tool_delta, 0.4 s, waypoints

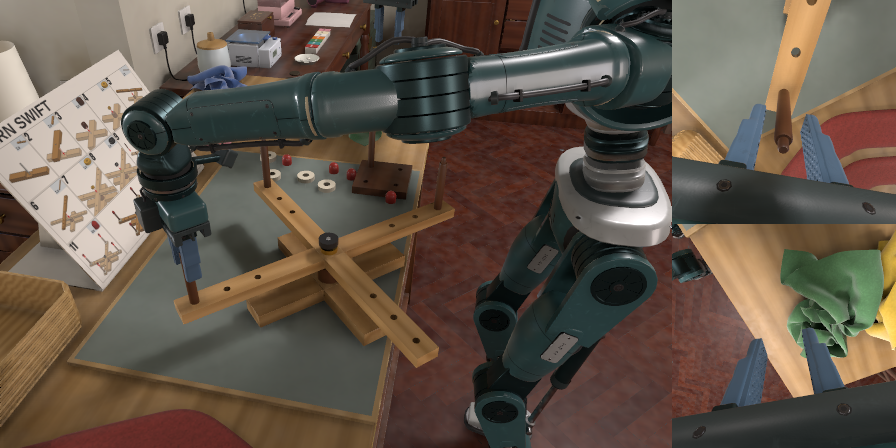R 118 396 1250, 0 100 0, -90 0 44, 34. L -205 483 566, -1 100 0, 56 0 -83, 34. Base. Camera 645, 0 59 80, 100 0 0

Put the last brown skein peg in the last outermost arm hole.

R500500500500500500499 L502499474500500500500 B500500500
